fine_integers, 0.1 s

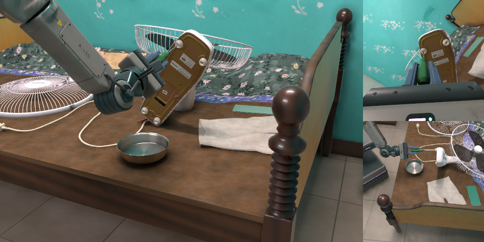R 665 319 760, 68 72 14, 53 -35 -77, 23. Camera 390 -649 1007, 30 87 -39, 94 -33 -2
66465,31901,75984,-15390,666,-11707,2272

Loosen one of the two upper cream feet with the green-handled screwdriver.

66508,32115,75984,-16120,-3972,-15820,0
